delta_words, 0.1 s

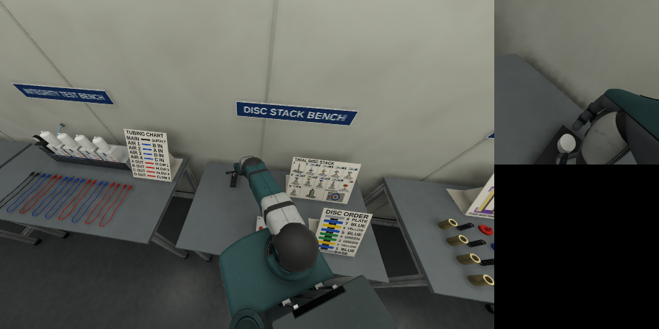R -96 1038 728, -21 98 -1, -2 0 100, 24, tips 15 19 124, 15 74 125, 7 43 74. Base. Camera 1076, 0 79 62, 100 0 0

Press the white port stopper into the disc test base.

R down 10 tipaway 0t500500500i500500500m500500500 B500500500
